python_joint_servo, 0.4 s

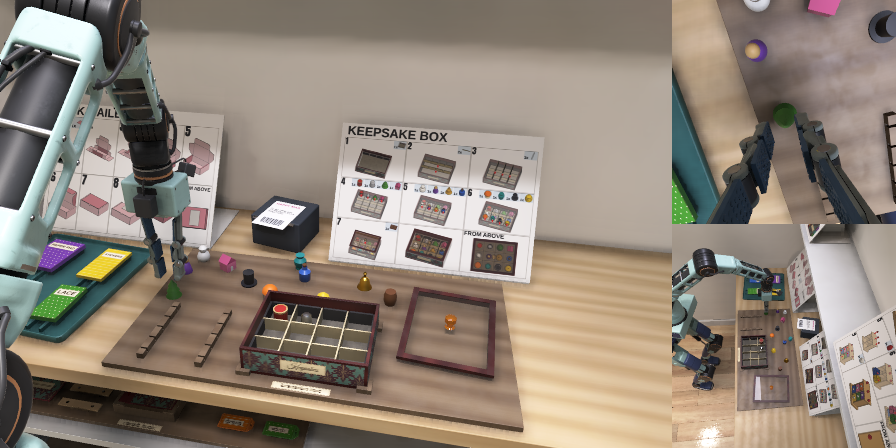R joints -5 43 23 91 -20 51 25, 536 196 77, 0 0 -100, 18 -98 0, 25. Torso joints 355. Base. Camera -121 -385 626, 82 31 -48, 36 -93 2
arm.servo_j([-0.089, 0.742, 0.406, 1.589, -0.354, 0.890, 0.444])
arm.gripper.move(0.025)
torso.move(0.355)
base.move(0.000, 0.000, 0.000)

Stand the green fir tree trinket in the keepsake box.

arm.servo_j([-0.088, 0.752, 0.402, 1.593, -0.357, 0.873, 0.443])
